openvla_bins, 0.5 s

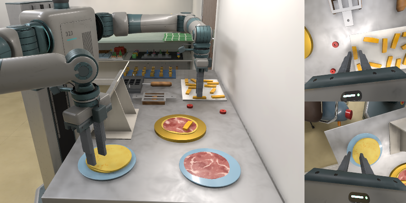R -153 149 707, 5 89 44, 46 -41 79, 36. L 213 -41 1163, 2 91 41, 8 -41 91, 30. Camera 478, -2 -91 -41

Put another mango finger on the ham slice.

128 128 128 128 128 128 71 128 134 131 128 128 128 60
